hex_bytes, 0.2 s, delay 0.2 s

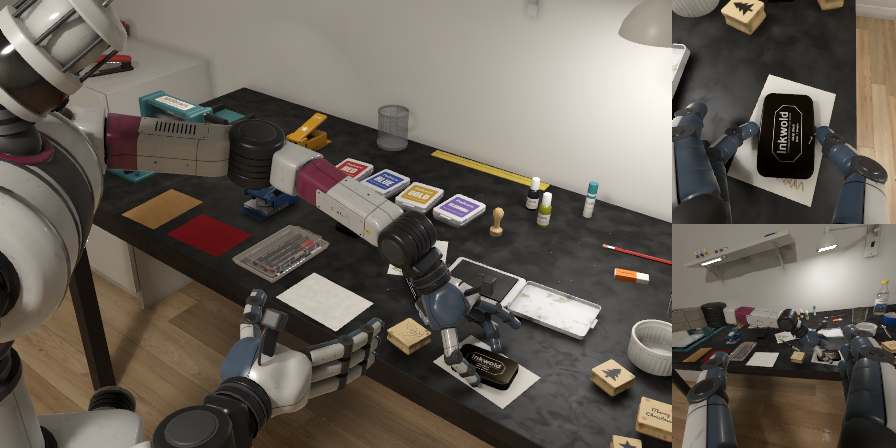R -27 522 638, 41 7 91, 90 10 -42, 126, tips 0 -75 145, 23 74 147, 0 74 147, -23 74 147. L 241 776 858, 55 77 -32, -54 4 -84, 67, tips 0 47 145, 23 -88 139, 0 -38 147, -23 -93 137. Camera 795, 0 52 85, 100 0 0

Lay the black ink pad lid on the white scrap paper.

8008008008008008000008008008008008008008008008008008008008117FA7EB80080080044680081E7F68007BE7CE8008008008007F3801
